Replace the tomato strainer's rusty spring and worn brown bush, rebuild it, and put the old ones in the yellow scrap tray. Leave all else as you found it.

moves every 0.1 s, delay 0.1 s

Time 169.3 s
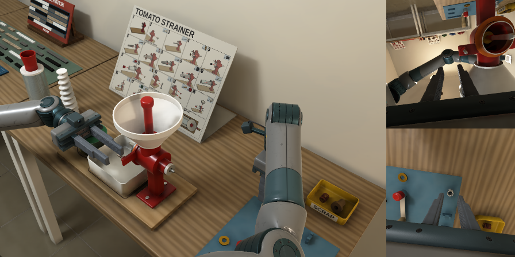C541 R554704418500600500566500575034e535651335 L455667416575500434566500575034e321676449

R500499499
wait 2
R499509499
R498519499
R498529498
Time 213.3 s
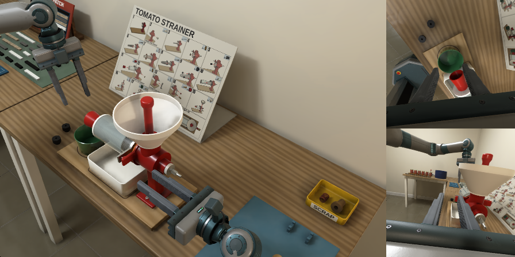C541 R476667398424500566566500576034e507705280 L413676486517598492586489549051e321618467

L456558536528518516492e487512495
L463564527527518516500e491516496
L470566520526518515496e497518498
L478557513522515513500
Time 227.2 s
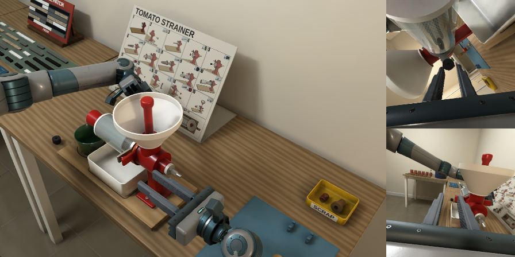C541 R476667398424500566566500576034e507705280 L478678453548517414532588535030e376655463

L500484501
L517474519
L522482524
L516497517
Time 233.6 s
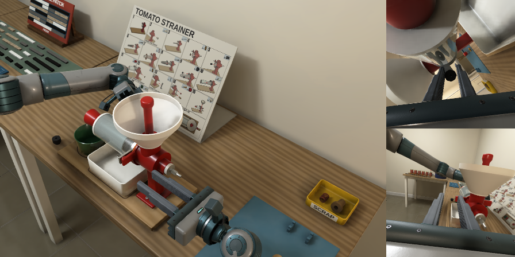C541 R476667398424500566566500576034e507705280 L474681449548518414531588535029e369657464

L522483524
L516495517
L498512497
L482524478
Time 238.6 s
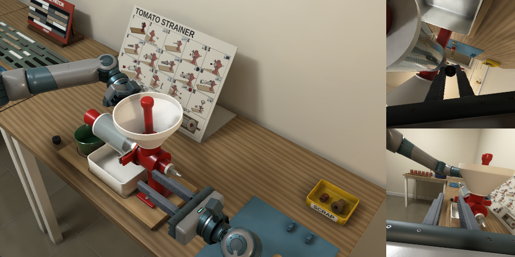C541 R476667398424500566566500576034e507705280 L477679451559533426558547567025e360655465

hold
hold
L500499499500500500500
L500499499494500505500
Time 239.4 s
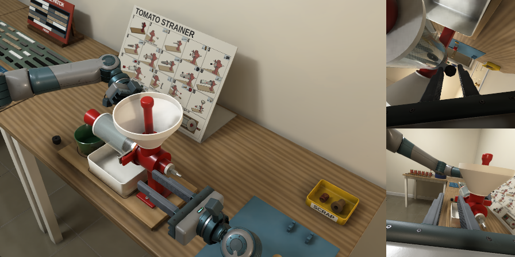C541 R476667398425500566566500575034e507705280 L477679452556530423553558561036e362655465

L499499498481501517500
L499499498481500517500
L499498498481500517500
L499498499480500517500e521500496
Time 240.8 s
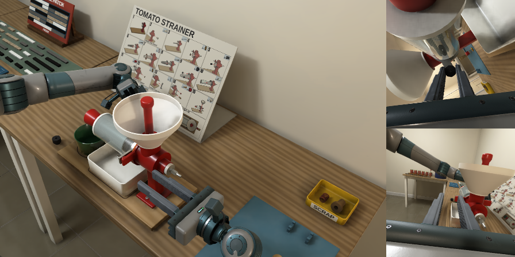C541 R476667398424500566566500576034e507705280 L476679451547514413525592529025e374656463

L500499499512500490500
L500499499518500485500
L500499499520500483500
L500499499521500482500
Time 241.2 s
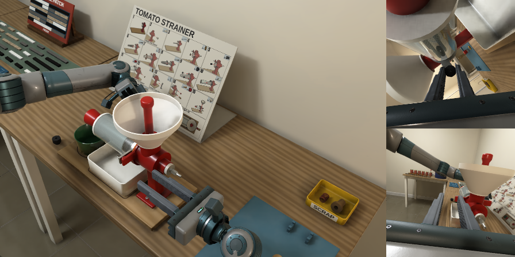C541 R476667398424500566566500576034e507705280 L476679451549519415533586538025e372655464

L499499499520500482500
L499499499515500486500
L499499499509500492514
L499498499504500496509
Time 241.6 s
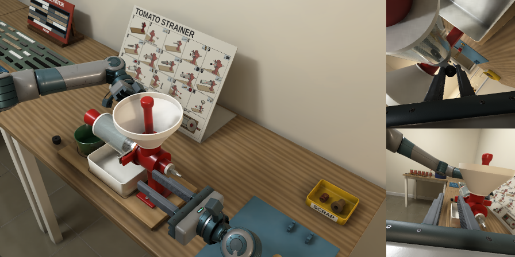C541 R476667398424500566566500576034e507705280 L477679451553526419546571553027e367655465

hold
hold
hold
hold
L492496510
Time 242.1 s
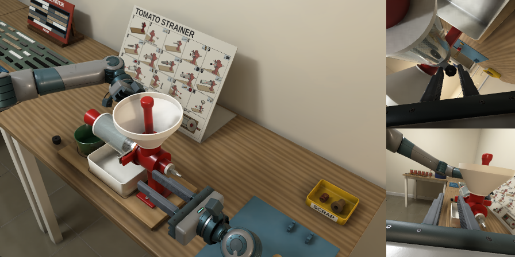C541 R476667398424500566566500576034e507705280 L477679451553527420548569555036e366655465

L483491522502501500500
L468483534508506500500e500475508
L455477540515512500500e500462511
L443471540524519500500e501450514
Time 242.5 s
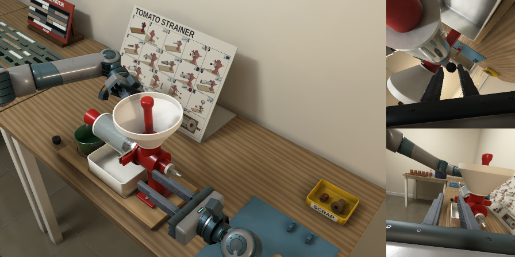C541 R476667398424500566566500576034e507705280 L471676458551530419549566556036e365653466

L435469538532524500500e496444514
L430473534537528500500e490444512
L426482532539530501500
L422498529540531501500
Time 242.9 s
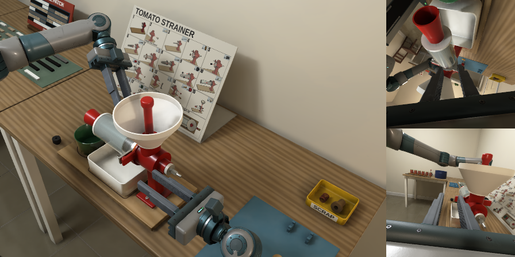C541 R476667398424500566566500576034e507705280 L451668470532556424564546561036e362637470

L419512528540531501504
L418523526541531501500
L418529525541531501500
L422535522540531501500
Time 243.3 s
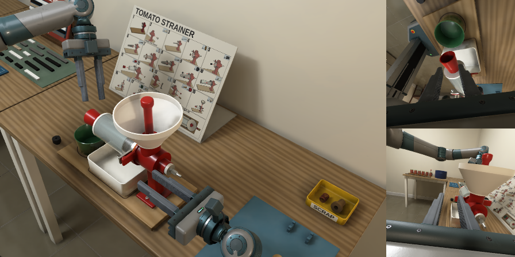C541 R476667398424500566566500576034e507705280 L427672479510585448583521551040e349627472

L428540519540531501500e433497488
L438549513540531501500e434502484
L447557507540531501500
L455562502539530500503
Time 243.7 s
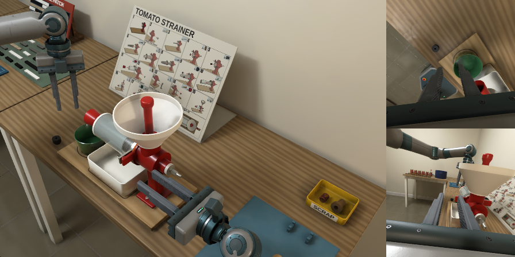C541 R476667398424500566566500576034e507705280 L404686485499599489596504527040e327625468

L461561498537529500500
L469552497531525500495
L478539496524520500500
L487523497515513499500
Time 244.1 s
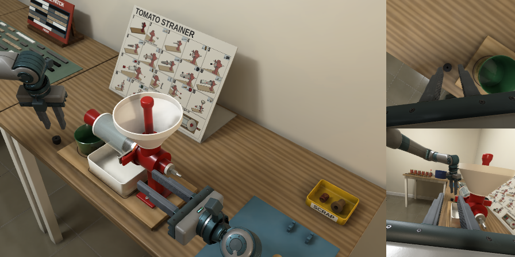C541 R476667398424500566566500576034e507705280 L392705486500596528600500497038e309630461

L494511497
hold
hold
hold
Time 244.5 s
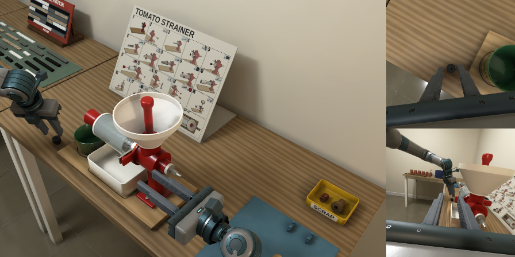C541 R476667398424500566566500576034e507705280 L390709485504593536599500489038e304632458

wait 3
L500507500
L500516502501499500500
L500524503
L500526503
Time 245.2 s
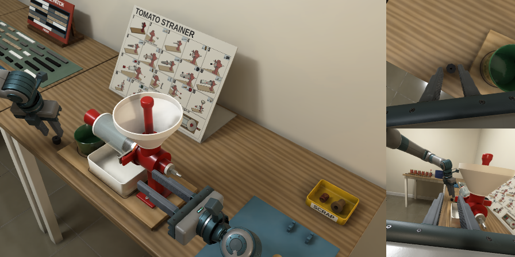C541 R476667398424500566566500576034e507705280 L390711485504593536599500489038e304632458

L500523502
L500518502
hold
L500505500
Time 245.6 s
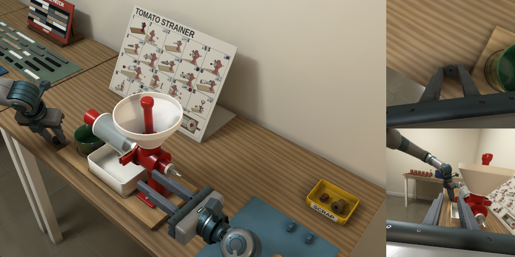C541 R476667398425501566566500575034e507705280 L390719486504593537599500490038e305635458

hold
hold
hold
L500499499500500500462
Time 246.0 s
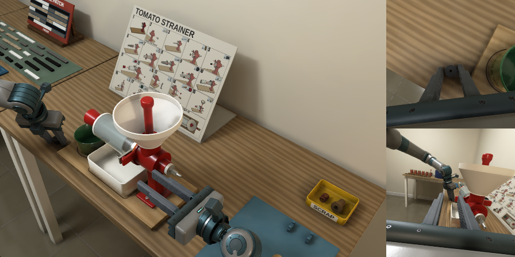C541 R476667398424500566566500576034e507705280 L390721487504593537599500490038e305636458

hold
hold
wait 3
L500485499e501491502
L502471497499500499500e497487501
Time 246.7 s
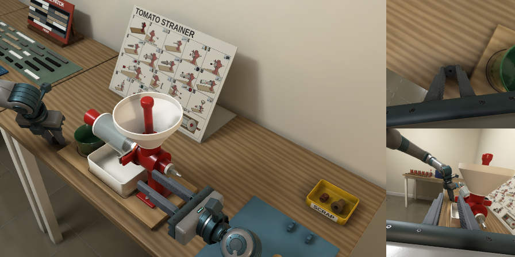C541 R476667398424500566566500576034e507705280 L390721487504593537599500490026e305636458

L511456487494500493500e490481498
L521450474487500486500
L534449459479500477500
L544451449473500470500
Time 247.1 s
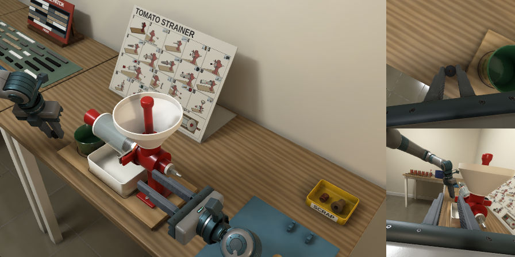C541 R476667398424500566566500576034e507705280 L392710484509594532599494490026e303631458

L553454442470500465500
L557455439468500463500
L560457437467500462500
L561458437467500462500
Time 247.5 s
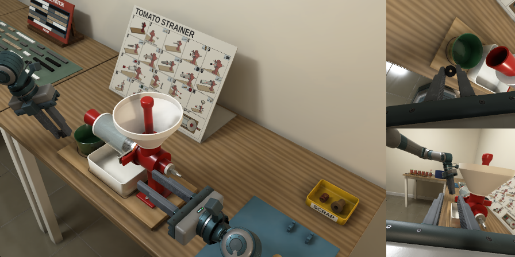C541 R476667398424500566566500576034e507705280 L407697467540592505592460497026e296627454

L562460439467499462500
L563463443467499462500e506516502
L562471452469499464500
L561480461471498467500
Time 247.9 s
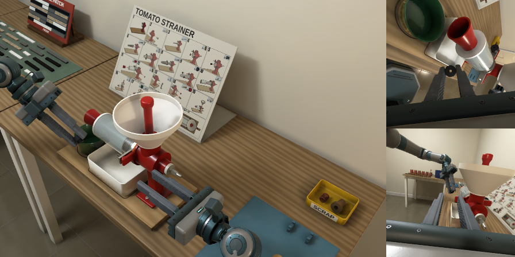C541 R476667398424500566566500576034e507705280 L426685448572565476569430517026e294629453

L556489469475498473500
L550494474481497479500
L540497477487498486500
L530498479493498492500
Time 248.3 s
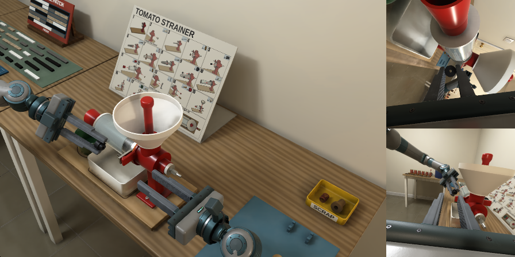C541 R476667398425501566566500575034e507705280 L444679437587531462545420539026e302642455

L521499482497499496500
L516499485
L511499490
hold
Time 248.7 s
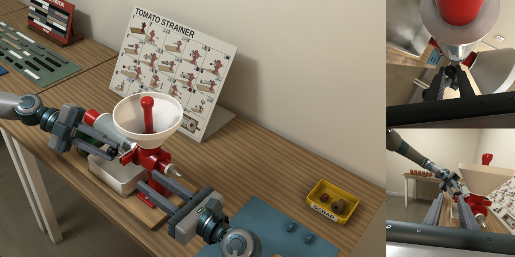C541 R476667398424500566566500576034e507705280 L452679431590522462539419544026e308650456

hold
hold
L500499498
hold
hold
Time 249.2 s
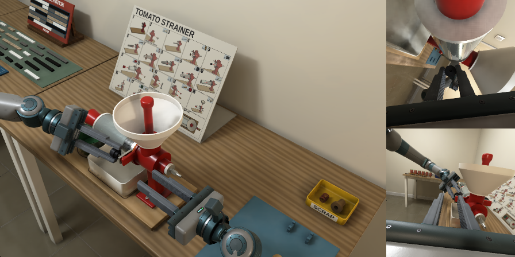C541 R476667398424500566566500576034e507705280 L454679430590522462539419544026e310650457

hold
L502499496
L504499494
L506499493
L506499494501500499500
L504499496506500495500
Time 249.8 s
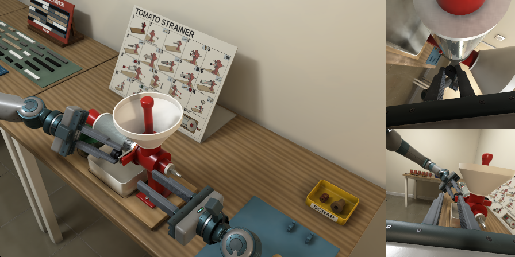C541 R476667398424500566566500576034e507705280 L455679429590522462539419545026e311650457

L502499497512500489500
L502499497517500485500
L502499497520500483500
L502499497521500482500
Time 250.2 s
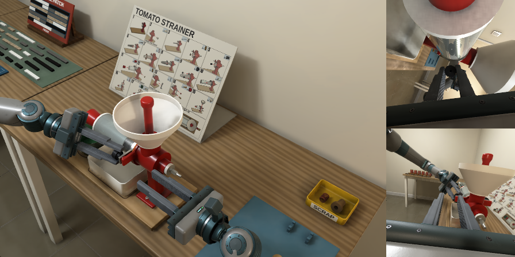C541 R476667398424501566566500576034e507705280 L456679428592518464531412536026e310655455

L501499497520500483500
L501499498515500488500e498529483
L500499499508500493515
hold
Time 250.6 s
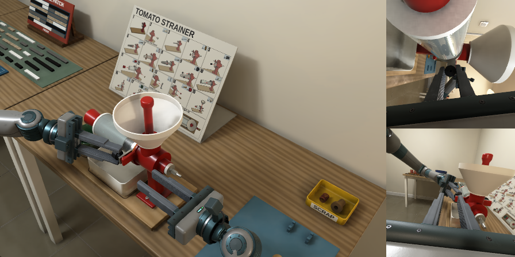C541 R476667398424501566566500576034e507705280 L456679428594508467515403517026e308667447

L498499498501500500490
L491499490496500504500
L484498483491500508500
L486491484487500511500
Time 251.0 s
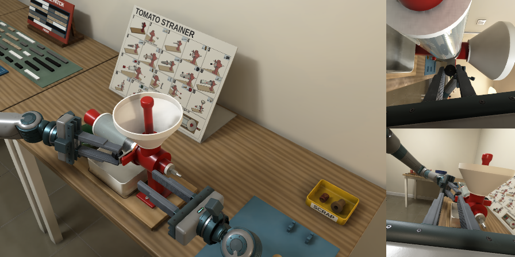C541 R476667398425500566566500575034e507705280 L455679428594508467514402515029e307668447

L494487494485500513500
L511494513489500510500
L523507527e528496516
L522517525e523513506
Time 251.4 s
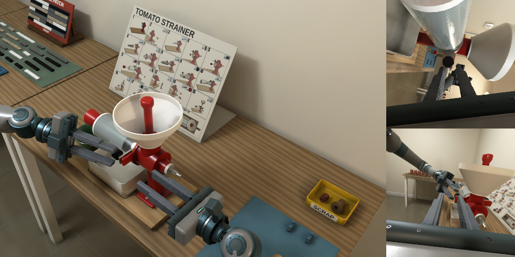C541 R476667398425500566566500576034e507705280 L453677425593514465525407529029e306657452

L512516514
L492504491
L477491472
L477482472
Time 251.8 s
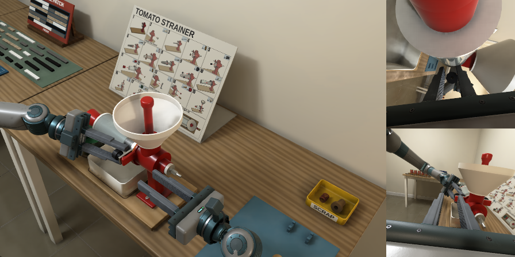C541 R476667398424500566566500576034e507705280 L458681431592515465527409531029e311660453

L487482484
L507494507
L523507525
L522517524
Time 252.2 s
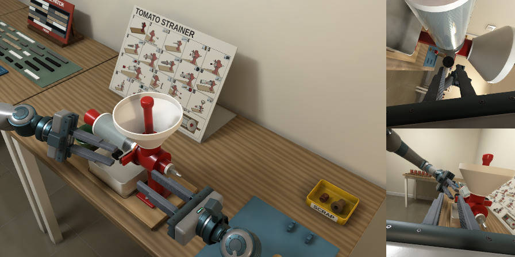C541 R476667398425500566566500575034e507705280 L453676425593515465527409531029e307655453

L512516513
L493504491
L477491472
L477482472
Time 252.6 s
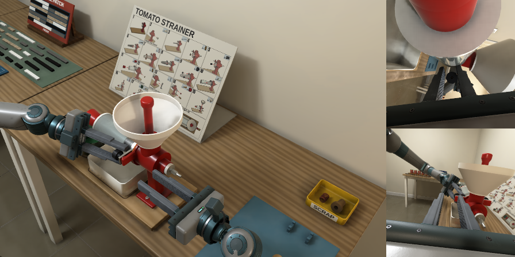C541 R476667398424500566566500576034e507705280 L458681431592515465527409531029e311660453

L487482484e492479505
L508494507
L523506525
L522517524
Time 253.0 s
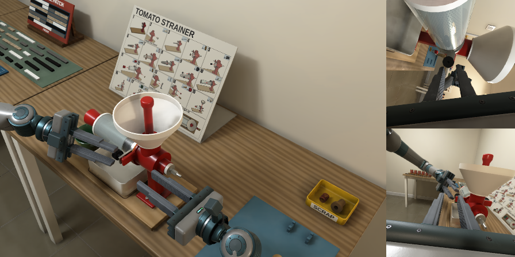C541 R476667398425500566566500575034e507705280 L453676425592515465527409531029e307655453

L512516513
L493504491
L477491472
L477482472
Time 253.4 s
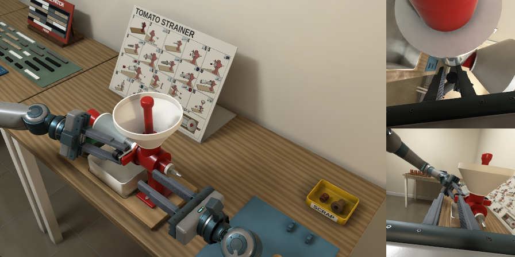C541 R476667398424500566566500576034e507705280 L458681431592515465527409531029e311660453

L487482484
L507494507
L523507525
L522517524
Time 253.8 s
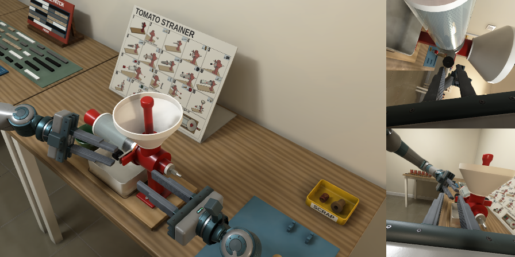C541 R476667398425500566566500575034e507705280 L453676425592515465527409530029e307655453

L514516515
L501505500e501504498
L491495488
L490491487
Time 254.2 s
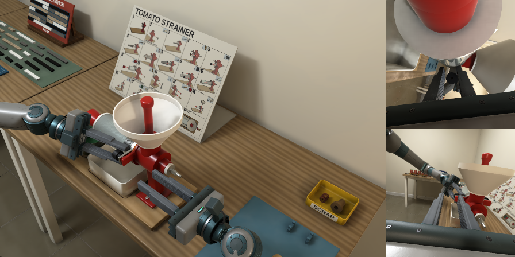C541 R476667398424500566566500576034e507705280 L458681431592515465527409531029e311660453

hold
hold
L499498498
hold
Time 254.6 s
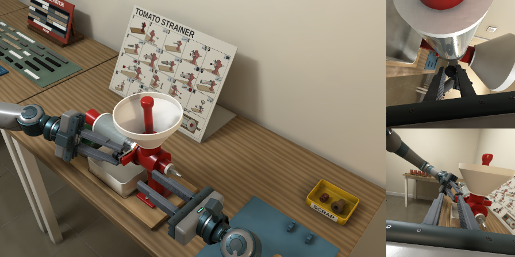C541 R476667398424500566566500576034e507705280 L456679428592515465527409531029e309657453

hold
L492497489
L485495481
L487489483
L495487493
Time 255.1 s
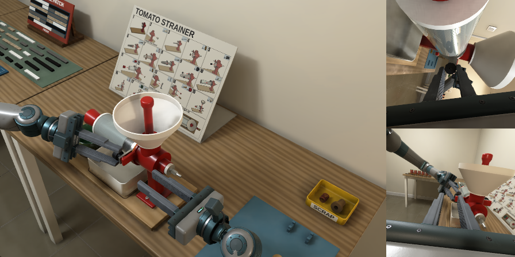C541 R476667398424500566566500576034e507705280 L454679426593515465526409531029e308656453

L511495512
L524507526
L522517524
L513516514
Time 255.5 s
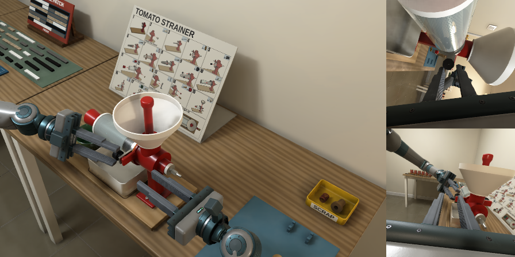C541 R476667398424500566566500576034e507705280 L455678426592516464528409531030e309656454

L493504492
L478491473
L478482473
L487482484
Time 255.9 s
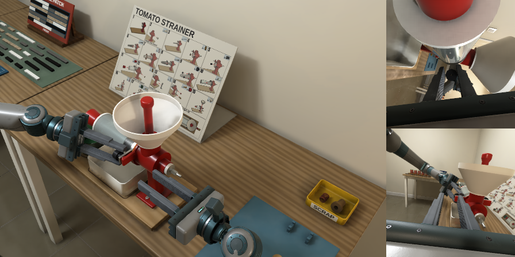C541 R476667398424500566566500576034e507705280 L457680428593515465526409531029e309659453

L507493507e510495508
L523505526
L522517524
L512518513500499499500
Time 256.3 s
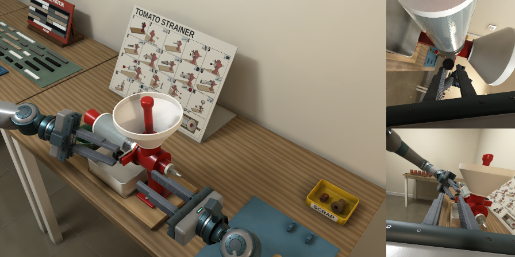C541 R476667398424500566566500576034e507705280 L455678426592516464528409531030e309656454

L492507490
L477493472
L477482473
L488480485
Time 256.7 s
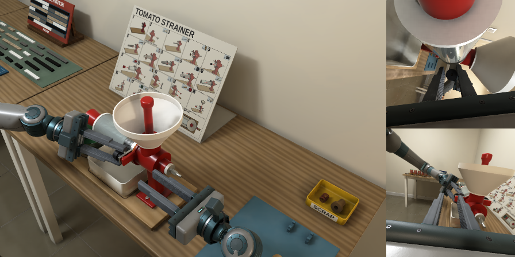C541 R476667398424500566566500576034e507705280 L457680428593515466526409531030e310659453

L508491508
L523504525500501501500
L522518523496500504500
L513520513492499506500
